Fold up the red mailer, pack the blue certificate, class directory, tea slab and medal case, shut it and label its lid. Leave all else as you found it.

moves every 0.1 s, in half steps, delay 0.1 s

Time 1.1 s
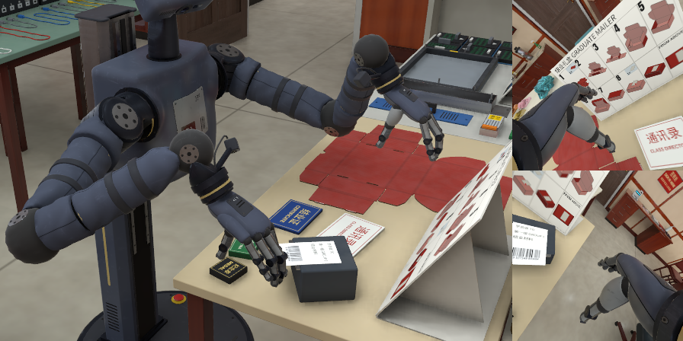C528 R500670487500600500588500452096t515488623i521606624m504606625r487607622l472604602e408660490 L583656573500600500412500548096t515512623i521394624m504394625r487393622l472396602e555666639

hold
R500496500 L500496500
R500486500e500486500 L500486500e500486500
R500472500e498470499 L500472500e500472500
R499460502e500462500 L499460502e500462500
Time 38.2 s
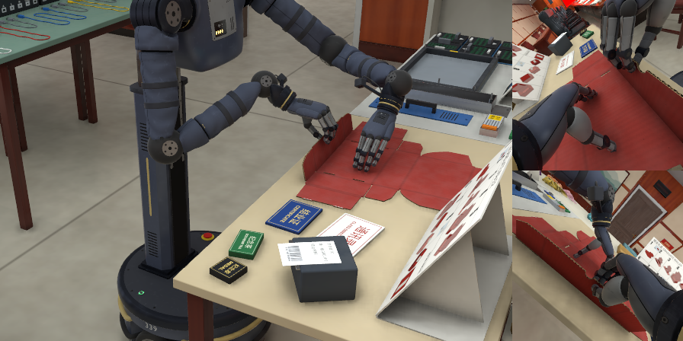C528 R551692665539592490589460477001t515541621i521556623m504557623r488559622l472561609e446687639 L578704660486599502547505588096t518512622i521396625m505395624r487393622l472396602e564657748

R534492482491500466500t501498501i500502501m500503502r500499500 Lt501497501
R533498481494500469500t500499500i500503501e483500493 Lm500501503
R521502486496500482500t499499500i500504501m500502501e492498494 Lt501497501
R511504492t499496501i500504502m500502501r500505500l500504500e496500498 Lt500497501m500501503
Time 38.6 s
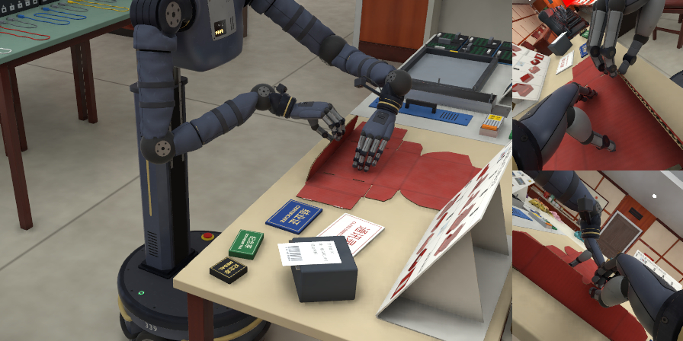C528 R558689663559579485577439480012t516533624i521560624m504561625r488558622l472560609e441687638 L578704660486599502547505588096t517511622i521396625m505394625r487393622l472396602e564657748

Lt497497501
Rt499498501 Lt502497501
Rr500501500
Rt499500500 Lt502497501m500501502
Lt501497501
Rt498501500 Lt500497501
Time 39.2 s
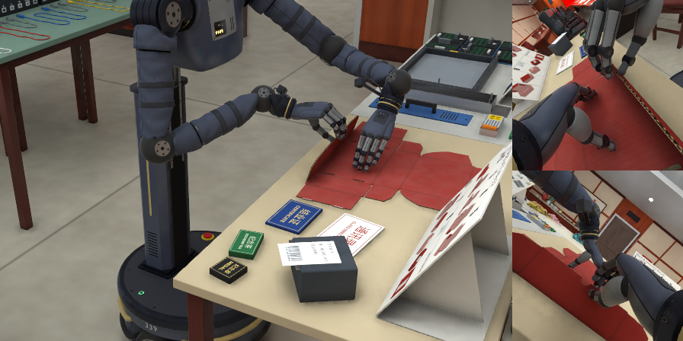C528 R558689663560579485576438481017t515530625i521562626m504562625r488563622l472564609e441687638 L578704660486599501547505588096t517511622i521396625m504394625r487393622l472396602e564657749

Lt498497501
Lt502498501m499501503
hold
Lt501497501
Rt499502499 Lt500497501m499500502
Lt502498500
hold
Lt500497500m500500501
Lt498497501
Lt502498501
Rt498503500
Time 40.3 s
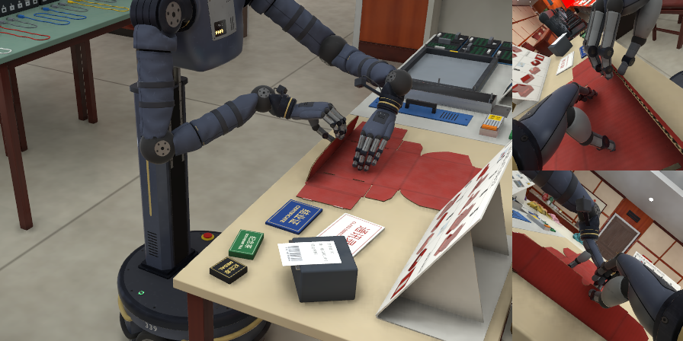C528 R558689663560579485576438481017t515530624i521562626m504562625r488563622l472564609e441687638 L578704660486599501547505588096t517511622i521396625m504394625r487393622l472396602e564657749

Lt501497501
Lt500497501
Rt499503499 Lt498497500m499499501
Lt502498501
hold
Lt502497501
Lt501497501
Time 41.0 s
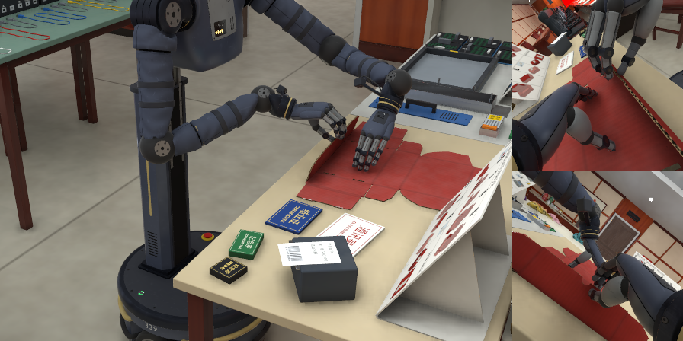C528 R558689663560579485576438481016t515531625i521562626m504562625r488563622l472564609e441687638 L578704660486599502547505588096t517511622i521396625m504394625r487393622l472396602e564657748

Lt497497500m500499502
Lt502498501
hold
Lt501497501
Lt500497501
Rt498503499 Lt502498501
hold
Lt501498500
R512508490499500497500 Lt498497500
R522514484497500492500 Lm499499502
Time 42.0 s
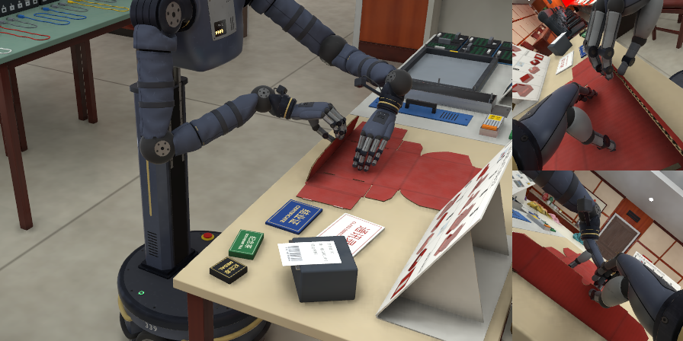C528 R558689663561578485576437481016t515531624i521562626m504562625r488563622l472564609e441687638 L578704660486599502547505588096t517511622i521396625m504394625r487393622l472396602e564657748

R528518481497500489500t499504499 Lt502498501
R528522481498500487500 Lt502498501
R525524482498502487500
R525524484498502490500 Lt501498501
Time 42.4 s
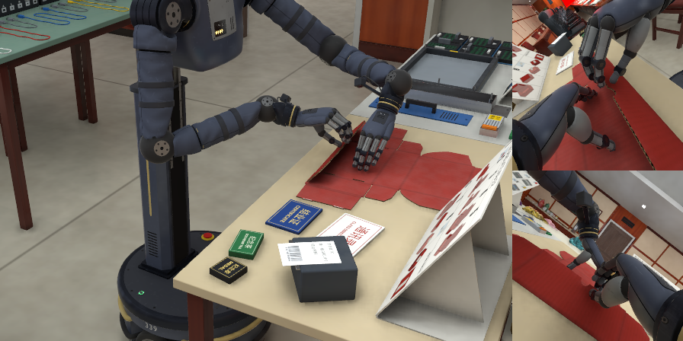C528 R563692660568572483569430482015t514532624i521562626m504562625r488563622l472564609e441688640 L578704660486599502547505588096t517511622i521396625m504394625r487393622l472396602e564657749

R519520485498500495500 Lt500497501
R516518486t501503500 Lt498497500m500499502
Lt503498500m501499502
Rt501503500
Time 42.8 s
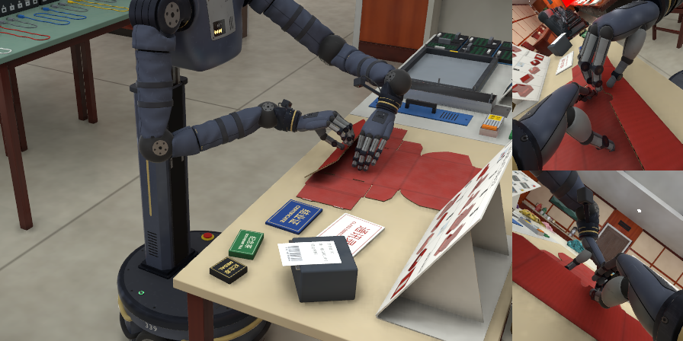C528 R564693660570570483568428483016t514532624i521562626m504562625r488563622l472564609e440688641 L578704661486599501547505588096t515510622i521396625m503393625r487393622l472396602e564657749

Lt502498501m502499502
Rt502503500 Lt502498501
Lt503498501
hold
Lm502499501
Rt502502500 Lt499497500
Lt503498501
Lt502498501
Rt503502500 Lt499497501
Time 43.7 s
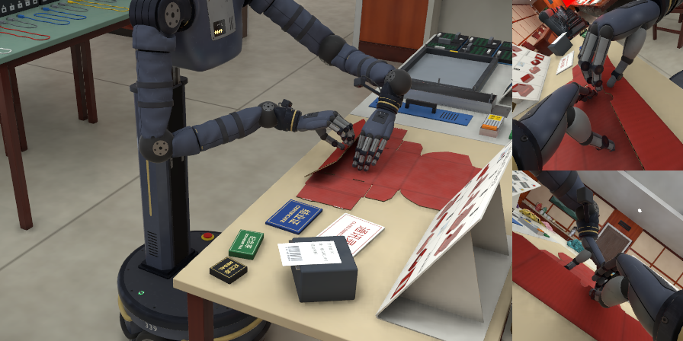C528 R564693660569570483568428483016t514532624i521562626m504562625r488563622l472564609e440688641 L578704660486599501546505588096t516511622i521396625m504393625r487393622l472396602e564657749

Lt503498501
hold
Lt503498501
Lt502498500m502500501
Lt498497500
Lt502498500
Rt503502500 Lt501498501m502500502
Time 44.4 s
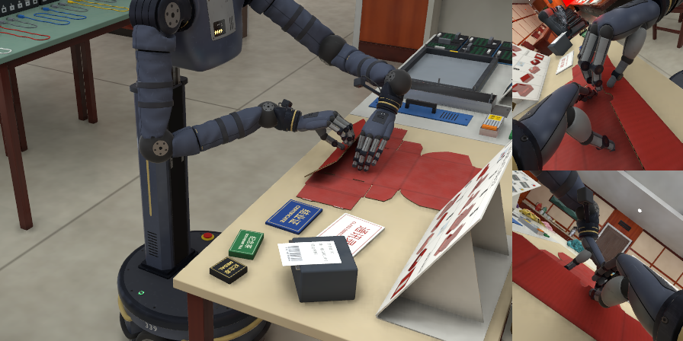C528 R564693660569570483568428483016t515532624i521562626m504562625r488563622l472564609e440688641 L578704660486599502546505588096t516511622i521396625m504393625r487393622l472396602e564657749

Lt503498501
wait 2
Lt501497501
hold
Lt498497501
Lt503498501m503500502
hold
Lt503498501m503500503
Lt500497501
Lt503498500
Lt502498500
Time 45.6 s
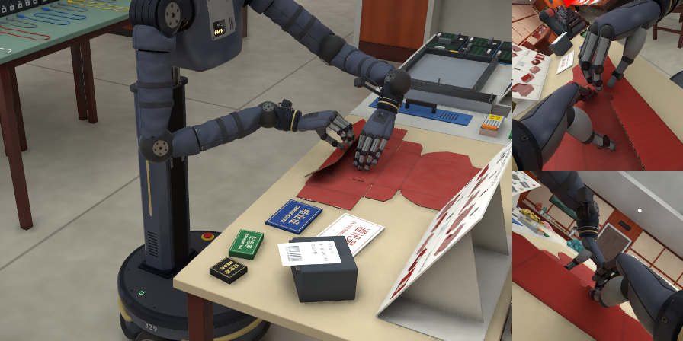C528 R564693660569570483568428483016t515531624i521562626m504562625r488563622l472564609e440688641 L578704660486599501546505589096t516510622i521396625m504393626r487393622l472396602e564657749

Rt504501500 Lt501498500m502500501
Lt498497500
Lt502498501
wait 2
Lt501498500
Rt503502500 Lt500497500
Lt503498501
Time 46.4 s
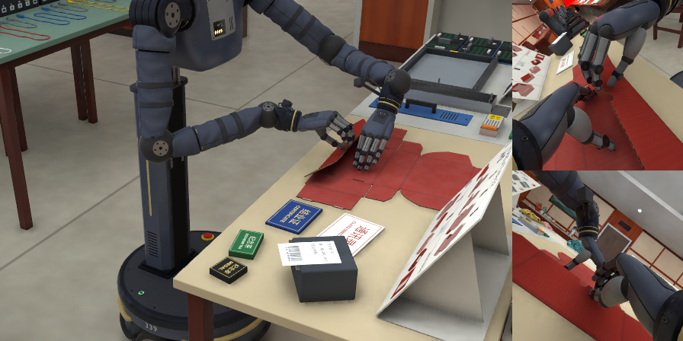C528 R564692659569570483568428483016t515531624i521562626m504562625r488563622l472564609e440688641 L578704660486599501546505589096t516511622i521396625m504393625r487393622l472396602e564657749

Lt502498501
Lm501500501
hold
Lt498497500
Lt503497501
Lt502497501
hold
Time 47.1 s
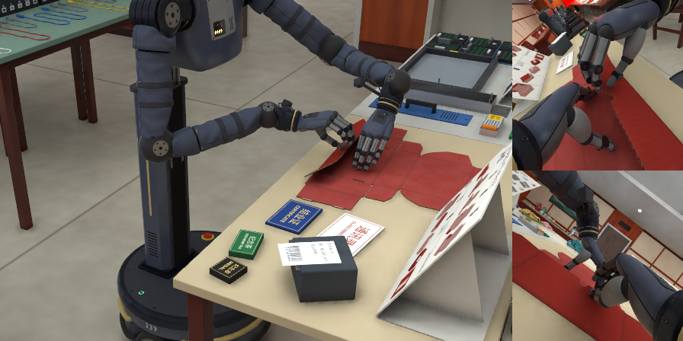C528 R564693659569570483568428483016t515531624i521562626m504562625r488563622l472564609e440688641 L578704660486599502546505588096t516511622i521396625m504393625r487393622l472396602e564657749

Lt498497501
Lt503498501
Rt503502501 Lt502498501
Lt501497501m502501502
hold
Lt498497500
Lt503498501
Lt502498501
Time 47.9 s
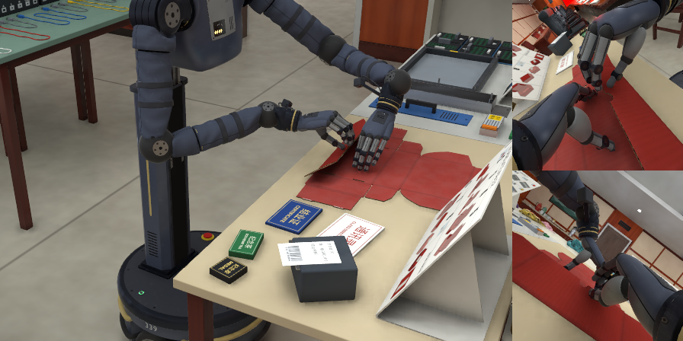C528 R564692660569570483568428483016t515531625i521562626m504562625r488563622l472564609e440688641 L578704660486599502546505589096t516511622i521396625m504393625r487393622l472396602e564657749

Rt503501500 Lt502497501
Rt503501499 Lt501497501m503500503
Lt498497501
Lt503497501
Lt502498501m502501502
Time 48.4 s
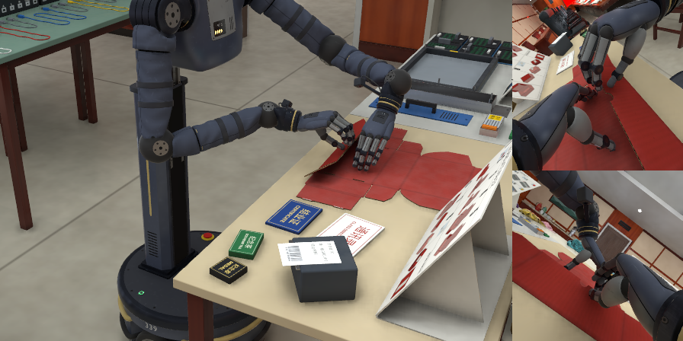C528 R564693659569570483568428483016t515531624i521562626m504562625r488563622l472564609e440688641 L578704660486599501546505589096t517511622i521396625m504393626r487393622l472396602e564657749

Lt500498501
Lt503498500
R509510491501500503500t503497500i500504499m500504500r500504500l501505500 Lt502498500
R501500494503500511500t503496500
R496496495506500519500i500503500 Lt500497501m502501501
R491498495507500526500t501495501l500501500 Lt497497501m501501501
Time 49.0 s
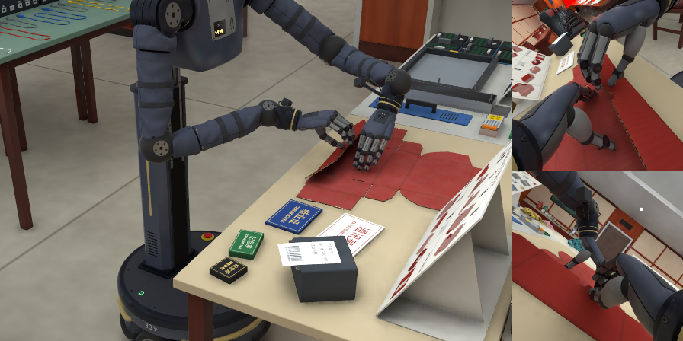C528 R563692659566574484571432482020t517530623i521566625m504565625r488566622l473569609e442687638 L578704660486599501546506588096t518511622i521396625m505394626r487393622l472396602e564657749

R488500496508500531500t500495501 Lt501498501m500500501
R491500495507500533500t498496501
R491504495507500533500 Lt501497501m500501502
R489506494507500533500t498499500 Lt499497501
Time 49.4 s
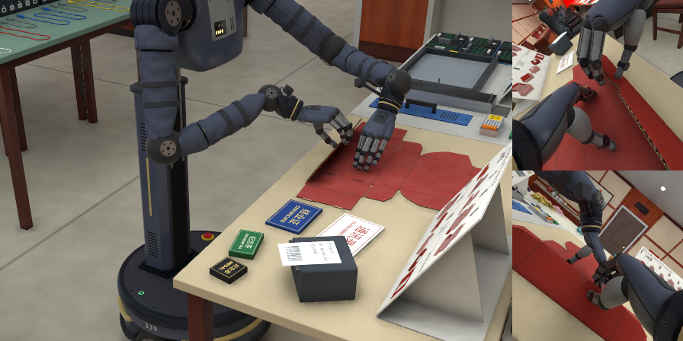C528 R560691659547587488585451479026t518525625i521566626m504566625r488567622l473569609e448686634 L578704660486599502546505588096t518511622i521396625m505394625r487393622l472396602e564657748

R485510494507498533500t498500500e533490486 Lt501497501
R480514494506498535500t498501500e530490486 Lm499500502
R479518493505500534500t498502500e527494492 Lt499497501
R480518496505500534500 Lt502497501
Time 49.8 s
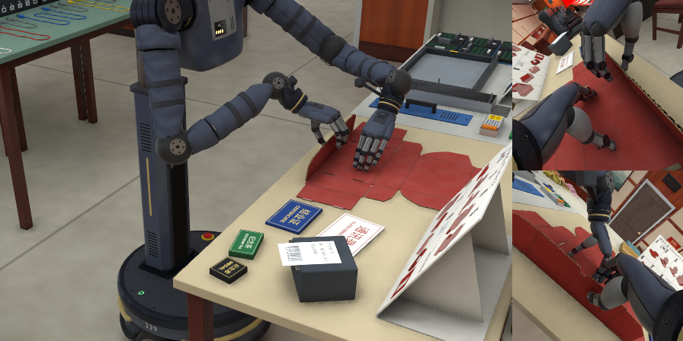C528 R555693659527596492593472478026t516525625i521566626m504566625r488567622l473569609e453684632 L578704660486599502547505588096t518511622i521396625m505394625r487393622l472396602e564657748

R486514497504498527500t500502500 Lt501497501
R495508497502498513500 Lt500497501
Lt502497501
Lt501497501m499500502
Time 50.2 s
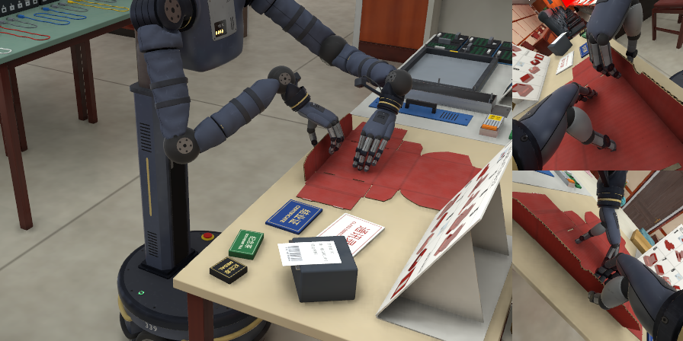C528 R550696659510599495597489478024t515527625i521566626m504566625r488567622l473569609e457683631 L578704660486599502547505588096t518511622i521396625m505394625r487393622l472396602e564657748

Lt500497501
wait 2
R505504496 Lm499500502
R506506497 Lt501497501
Lt500497501
R504502497 Lt502497500
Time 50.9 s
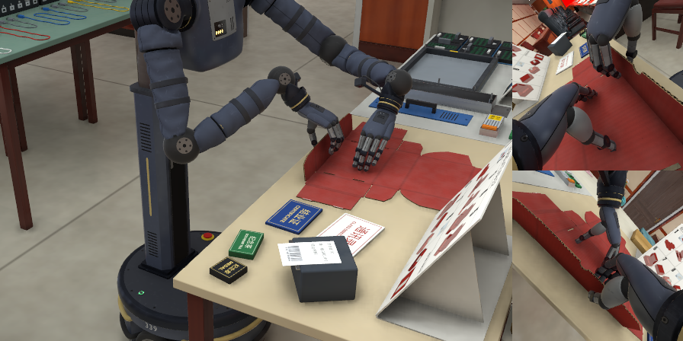C528 R551696659510599495597489478024t515527625i521566626m504566625r488567622l473569609e457683632 L578704660486599502547505588096t517511622i521396625m504394625r487393622l472396602e564657748

Lt500497500
Lt502497501
Lt501497501
Lt500497501
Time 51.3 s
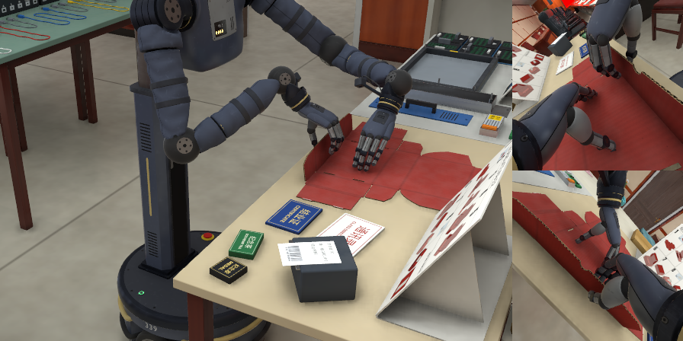C528 R550696659510599495597489478024t515527625i521566626m504566625r488567622l473569609e457683632 L578704660486599501547505588096t518511622i521396625m504394625r487393622l472396602e564657749

Lt497497500
Lt501497501
Lm499500501
Lt501497501
Lt499497501
Lt497497501
Lt502497501
Lt501497501m499500502
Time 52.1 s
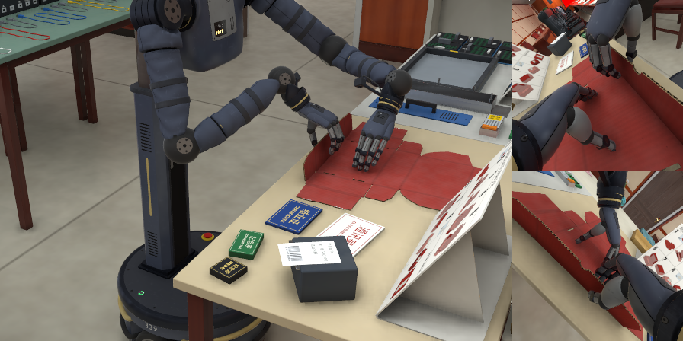C528 R550696659510599495597489478024t515527625i521566626m504566625r488567622l473569609e457683631 L578704660486599502547505588096t517511622i521396625m504394625r487393622l472396602e564657748

hold
Lt500497501m499500503
Lt497497501
Lt502497501
Lt501497501
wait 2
Lt497497501
Lt502497501
Lt501497501
hold
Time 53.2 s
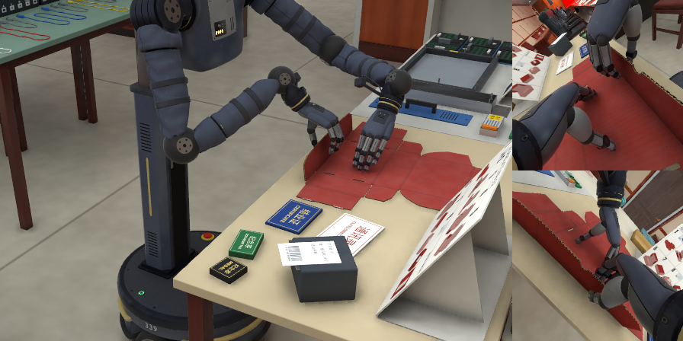C528 R550696659510599495597489478024t515527625i521566626m504566625r488567622l473569609e457683632 L578704660486599501547505588096t517511622i521396625m504394626r487393622l472396602e564657749

Lt497497500m499500501
Lt501497500
Lt500497501
hold
Lt498497501
Lt502497501m499500502
hold
Lt501497501
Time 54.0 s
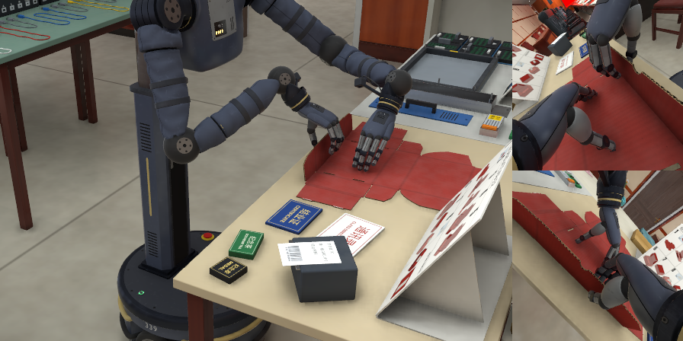C528 R550696659510599495597489478024t515527625i521566626m504566625r488567622l473569609e457683631 L578704660486599502547505588096t517511622i521396625m504393625r487393622l472396602e564657749

hold
Lt499497501
Lt497497501
Lt502497501
Lt501497501
hold
Rt500502500i500497500m500498500r500498500l500498500 Lt500494503i500501500m499503502r500502500l500501501
Rt500506500i500494500m500495500r500494500l500495500 Lt498486503i500510500m500511501r500510500l500507504
Ri500494500m500495500l500495500 Lt498484502i500511500m500513500r500512499l500508505
Rt500505500i500494500m500494500r500494500l500495500 Lt498484502i500509499m500513501r500510499
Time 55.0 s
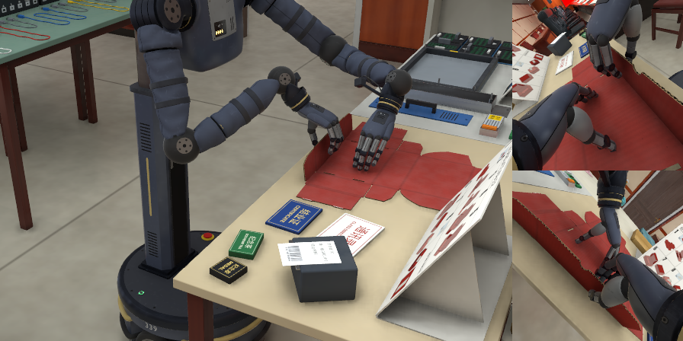C528 R550696659510599495597489478017t515531625i521562626m504563626r488563622l473566609e457683632 L578704660486599502547504588096t517512622i521404626m504394624r488400622l472400605e564657748

Rt500505500i500494500m500494500r500494500l500495500 Lt498482502i500510499m500515501r500511500l500508504
Rt500505500i500494500m500494500r500494500l500495500 Lt498483502i500512500m500516502r500513500l500512503
Rt500505500i500493500m500494500r500494500l500494500 Li500506500r500513501l500511502
Rt500500499m500494500r500494500l500494500 Lt498485501i500505500m500516502r500513501l500506500
